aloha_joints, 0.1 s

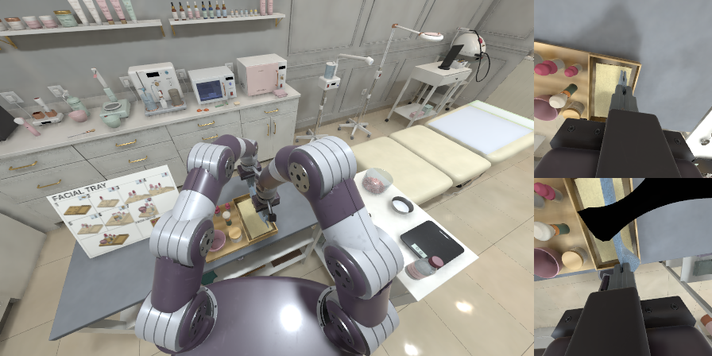R joints -30 26 16 105 -1 28 7, 407 9 161, 8 4 -100, 41 -91 0, 4. L joints -13 45 14 69 -3 50 40, 563 79 159, 6 3 -100, 41 -91 0, 4. Torso joints 788. Base. Head 0 48. Camera 22 0 803, 67 0 -75, 0 -100 0
[-0.235, 0.778, 0.241, 1.199, -0.058, 0.871, 0.699, 0.05, -0.525, 0.446, 0.275, 1.836, -0.015, 0.494, 0.115, 0.04, 0.788, 0.000, 0.000, 0.000, 0.002, 0.839]

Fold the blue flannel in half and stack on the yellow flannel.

[-0.237, 0.772, 0.227, 1.189, -0.058, 0.904, 0.698, 0.00, -0.522, 0.433, 0.261, 1.832, -0.014, 0.531, 0.111, 0.02, 0.788, 0.000, 0.000, 0.000, 0.001, 0.839]
